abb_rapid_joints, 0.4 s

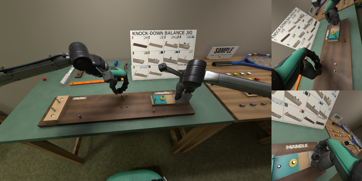R joints 82 67 -79 131 -133 99 -80, 451 -252 73, 0 0 -100, 76 -64 0, 35, tips 15 22 124, 23 71 125, 6 72 126, -10 40 63, -21 39 57. L joints 92 47 -83 116 75 -60 21, 472 34 107, 0 1 -100, -64 77 1, 23, tips 16 -27 125, 24 -64 125, 7 -66 126, -10 -41 61, -21 -40 56. Torso joints 232. Base. Head -5 38. Camera 146 -7 434, 69 -7 -72, -9 -100 1
T_ROB_R: MoveAbsJ [82.3,66.8,-79.4,131.0,-133.4,98.9,-79.5], vmax, fine, tool0;
T_ROB_R: g_MoveTo 34.7;
T_ROB_R: Set_thumb [15.1,22.0,124.2];
T_ROB_R: Set_index [23.3,71.0,125.0];
T_ROB_R: Set_middle [6.5,72.3,125.7];
T_ROB_R: Set_ring [-9.8,39.9,62.7];
T_ROB_R: Set_little [-21.4,39.3,57.1];
T_ROB_L: MoveAbsJ [92.0,47.3,-82.8,116.0,74.9,-59.7,21.5], vmax, fine, tool0;
T_ROB_L: g_MoveTo 23.2;
T_ROB_L: Set_thumb [15.6,-27.0,124.5];
T_ROB_L: Set_index [24.0,-64.2,125.5];
T_ROB_L: Set_middle [6.7,-66.3,125.8];
T_ROB_L: Set_ring [-9.9,-41.4,61.4];
T_ROB_L: Set_little [-21.4,-39.6,55.7];
Set_torso [231.8];
Set_base [0.0,0.0,0.0];
Set_head [-5.1,37.9];

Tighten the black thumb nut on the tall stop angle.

T_ROB_R: MoveAbsJ [81.0,79.8,-78.7,134.4,-130.0,71.6,-112.4], vmax, fine, tool0;
T_ROB_R: Set_thumb [15.2,21.8,124.2];
T_ROB_R: Set_index [23.3,71.4,124.7];
T_ROB_R: Set_middle [6.4,71.6,125.7];
T_ROB_R: Set_ring [-9.8,39.9,65.6];
T_ROB_R: Set_little [-21.4,39.3,59.1];
T_ROB_L: MoveAbsJ [92.0,47.3,-82.8,116.0,75.0,-59.7,21.4], vmax, fine, tool0;
T_ROB_L: g_MoveTo 8.0;
T_ROB_L: Set_thumb [15.6,-31.2,123.6];
T_ROB_L: Set_index [23.7,-63.0,125.2];
T_ROB_L: Set_middle [6.6,-63.4,124.8];
T_ROB_L: Set_ring [-10.0,-41.5,60.8];
T_ROB_L: Set_little [-21.2,-39.5,55.8];
